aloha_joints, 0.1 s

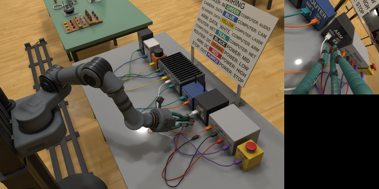R joints -33 87 60 97 -55 -56 129, 671 -231 55, 86 0 -51, 51 2 86, 16. Torso joints 716. Base. Camera 241 -908 963, 23 70 -67, 90 -42 -12
[-0.569, 1.524, 1.041, 1.701, -0.962, -0.985, 2.257, 0.12, 0.716, 0.000, 0.000, 0.000]

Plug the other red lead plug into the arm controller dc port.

[-0.571, 1.499, 1.057, 1.663, -0.957, -0.965, 2.273, 0.05, 0.714, 0.000, 0.000, 0.000]
